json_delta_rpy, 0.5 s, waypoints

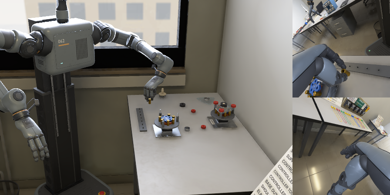R 443 -405 158, 0 0 -100, 100 0 0, 96, tips 17 -13 122, 29 106 123, 6 107 125, -18 107 121. L 353 339 127, -1 0 -100, -3 100 0, 1, tips 16 -33 123, 25 -59 125, 6 -43 69, -13 -41 62. Base. Camera 1541 -894 883, -64 65 -40, 71 71 1

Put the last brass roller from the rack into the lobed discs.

{"right": {"position": {"x": 0.0, "y": -0.2, "z": -0.1}, "thumb": {"thumb_x": 0.0, "thumb_y": 0.1, "thumb_z": 0.0}, "index": {"index_x": 0.0, "index_y": -0.1, "index_z": 0.0}}, "left": {"position": {"x": 107.9, "y": -29.4, "z": 31.0}, "rotation": {"roll": -0.2, "pitch": -0.6, "yaw": -2.4}, "grip": 0.00, "thumb": {"thumb_x": 0.8, "thumb_y": -3.8, "thumb_z": -1.0}, "index": {"index_x": 0.0, "index_y": 4.2, "index_z": -1.2}, "middle": {"middle_x": 0.0, "middle_y": 0.0, "middle_z": 0.8}, "ring": {"ring_x": 0.1, "ring_y": 0.9, "ring_z": -0.1}}, "base": {"forward": 0.0, "left": 0.1, "turn_left": 0.0}}
